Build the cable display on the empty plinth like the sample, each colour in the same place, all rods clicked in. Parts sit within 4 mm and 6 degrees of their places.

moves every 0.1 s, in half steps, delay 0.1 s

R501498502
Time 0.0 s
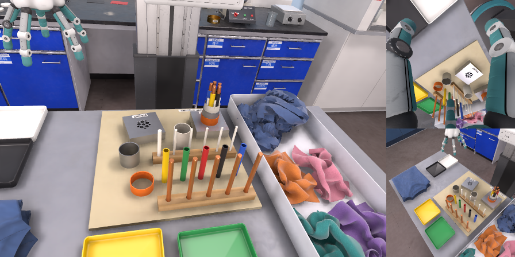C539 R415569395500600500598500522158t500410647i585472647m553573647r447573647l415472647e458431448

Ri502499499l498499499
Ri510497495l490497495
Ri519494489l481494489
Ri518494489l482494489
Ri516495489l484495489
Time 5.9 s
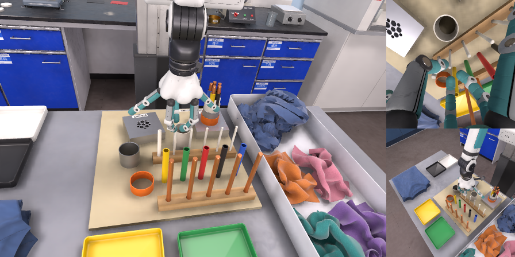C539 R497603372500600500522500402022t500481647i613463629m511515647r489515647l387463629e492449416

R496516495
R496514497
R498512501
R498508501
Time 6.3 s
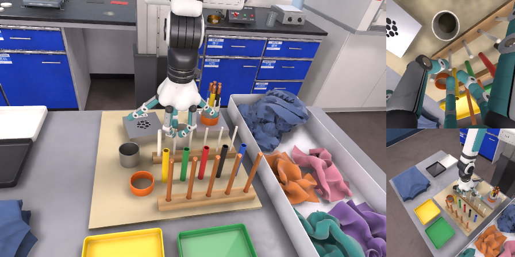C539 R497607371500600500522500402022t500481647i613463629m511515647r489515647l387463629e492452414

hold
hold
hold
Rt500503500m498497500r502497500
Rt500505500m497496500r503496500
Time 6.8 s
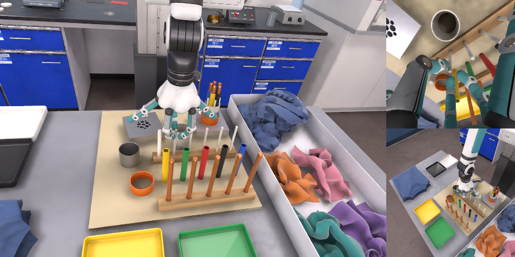C539 R497608370500600500522500402021t500481647i613463629m511515647r489515647l387463629e492453413

Rt500505500m497496500r503496500
Rt500505500m497495500r503495500
Rt500505500m497495500r503495500
Rt500505500m497495500r503495500
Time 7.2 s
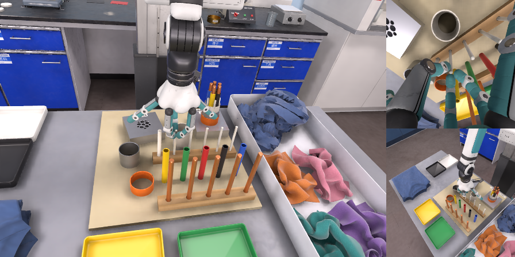C539 R497608370500600500522500402010t500488647i613463629m508510647r492510647l387463629e492453413

Rt500505500m496495500r504495500
Rt500500499m498498500r505494502
Rt500510494i498501502m493491493r507492494l502501502
Rt500520486i495501504m488484486r511486486l504501504
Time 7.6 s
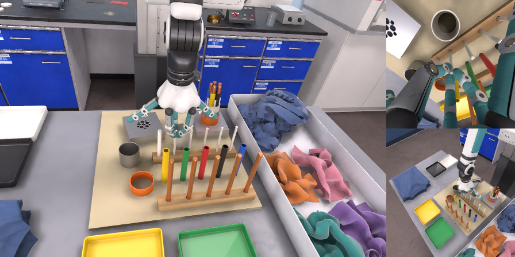C539 R497608370500600500522500402003t500490647i613463629m506508649r495506650l387463629e492453413

Rt500522485i493502506m488484486r511487485l507502506
Rt500519487i494502505m489485487r509489489l507502506
Rt500517488i494502505m489484487r508490491l508503506
Rt500509495i499501501m494491494r504495496l501500500
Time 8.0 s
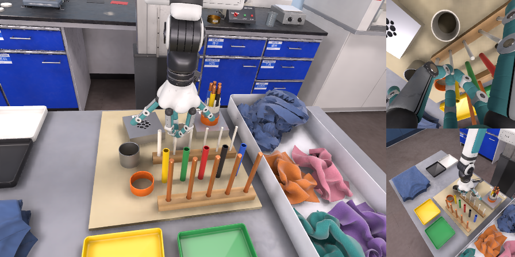C539 R497608370500600500522500402000t500493645i606465635m505508647r496504646l396466637e492453413

Rt500499500i503499497m500499500r500499500l494498495
Rm501500500r501500500l493498495
Rt500499500r500500499l493498494
Rm500500499r500500499l495498496
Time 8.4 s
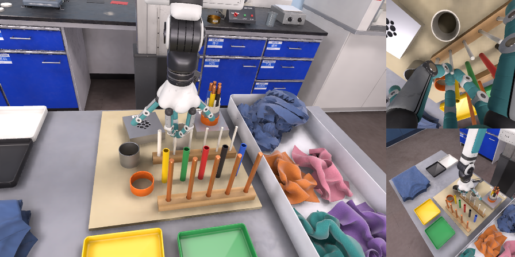C539 R497608370500600500522500402003t500490646i607465634m507509648r495505647l395466636e492453413

Rt500500499m500501499r500501499
Rt500496499m502504499r497504499
Rt500493500i502499498m503505499r496507500l498499498
Ri503499497m503503500l497499498
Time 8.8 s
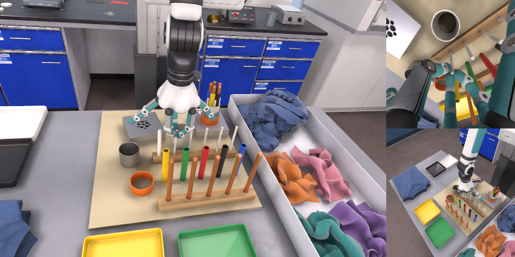C539 R497608370500600500522500402008t500488645i608465633m508511646r494507645l391464633e492453413

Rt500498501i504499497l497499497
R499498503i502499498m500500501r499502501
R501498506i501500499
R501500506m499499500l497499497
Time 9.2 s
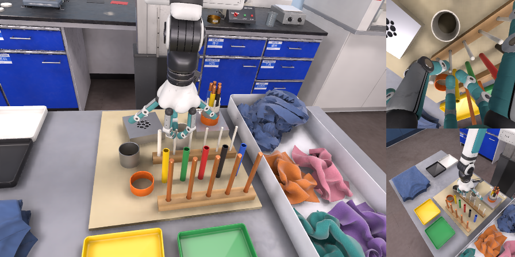C539 R497608371500600500522500402016t500484647i612464630m510514647r491512646l390464632e492453413

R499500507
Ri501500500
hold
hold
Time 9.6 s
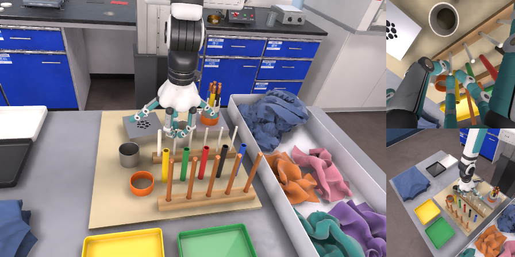C539 R497608372500600500522500402016t500484647i613463629m509513647r491513646l389463631e493453413

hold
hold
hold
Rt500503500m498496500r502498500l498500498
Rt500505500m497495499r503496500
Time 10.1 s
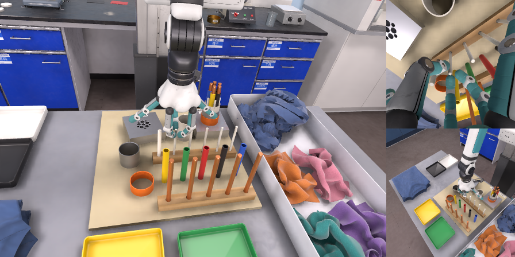C539 R497608371500600500522500402016t500484647i613464629m509513647r491513646l389463631e493453413

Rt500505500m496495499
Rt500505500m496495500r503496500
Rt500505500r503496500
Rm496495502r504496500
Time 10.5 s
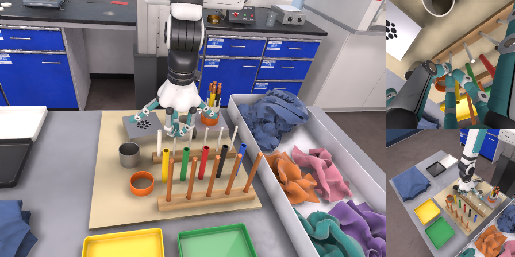C539 R497608371500600500522500402005t500490647i613464629m506508647r493509647l390464632e493453413

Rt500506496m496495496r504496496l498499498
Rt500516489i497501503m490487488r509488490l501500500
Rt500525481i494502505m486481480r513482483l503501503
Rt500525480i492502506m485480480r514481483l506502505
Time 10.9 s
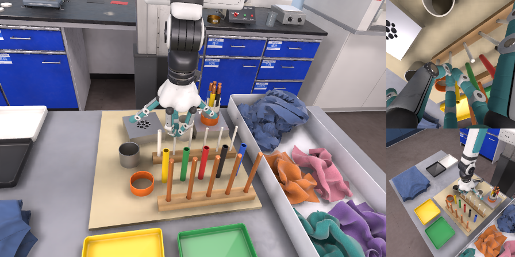C539 R497608372500600500522500402001t500492647i612464630m505506648r494508647l390464632e492453413

Ri494502505m486481482l505502504
R499494503i494502505m486482483r514480483l505502504
R499488503t500521484i494502504m488484485r512481485l505502503
R499480503t500516489i494502504m491487489r510485488l504501503
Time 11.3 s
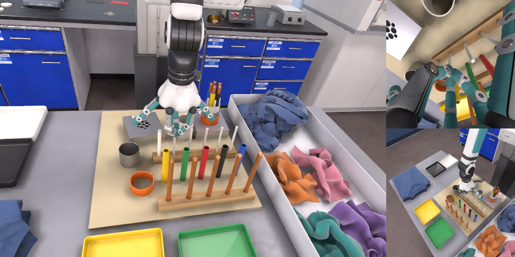C539 R497608372500600500522500402000t500493645i604466637m504505646r494508646l397467638e493453414

R498470501i494502504l503501502
R497458504i493502504r510485489l504501502
R495448507m490487489l501500501
R486450518i497501502l502501501
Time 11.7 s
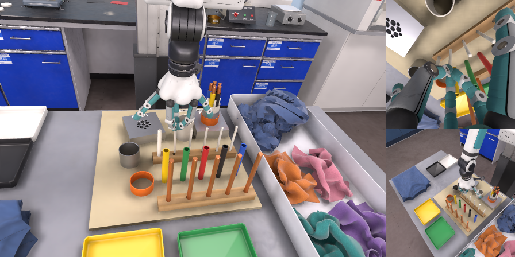C539 R497602372500600500522500402000t500493645i596469642m504505646r494508646l402468641e492448417

R472460534500502500500i497501501l503501501
R461476548l502500501
R458488554l503501501
R457496557t500516489i498501501r509484488l504501502
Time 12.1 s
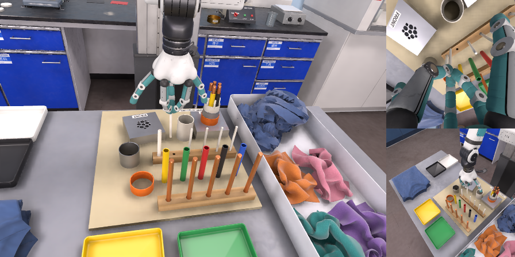C539 R492593378500600500521500402000t500493645i591470644m504505646r494508646l405469643e489440425

R454498556
R456500555500500500500l503501502
R458502552
R463502547
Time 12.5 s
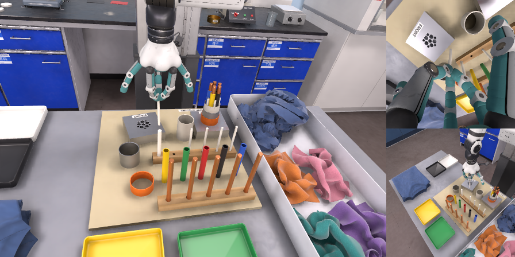C539 R482593390500600500521500402000t500493645i589471645m504505646r494508646l409470644e483437430

R466502544
R472504538l499500499
R477510531
R481514525
